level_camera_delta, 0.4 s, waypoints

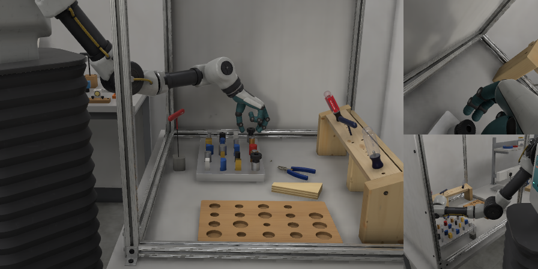R 155 464 1445, 0 100 0, 99 0 15, 39, tips 15 20 124, 24 74 126, 6 74 125, -10 40 65, -21 39 59. Base. Camera 1315, 0 32 95, 100 1 0

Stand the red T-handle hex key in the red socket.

R500484499500499500501t500499500i501500500m499500500r500500501l500500500 B500500500
